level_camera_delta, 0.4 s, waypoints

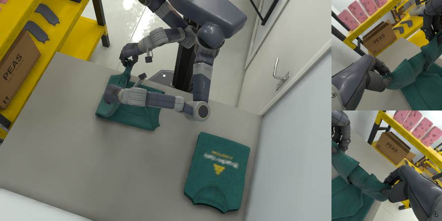R -108 1151 744, -13 99 -9, -99 -12 10, 2, tips 16 41 123, 21 58 126, 3 58 125, -12 52 122, -28 54 109. L -157 1151 568, -7 99 15, 90 12 -42, 2, tips 16 -41 123, 22 -58 126, 4 -58 126, -12 -52 122, -28 -54 109. Base. Camera 1409, 6 91 40, 100 -6 0

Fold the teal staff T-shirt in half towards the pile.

R473500508500501500498t501512495i499491497m500495498r500501500l500500500 L472499508500500499498t500487495i499509496m501505497r500500500l500499500 B486522500
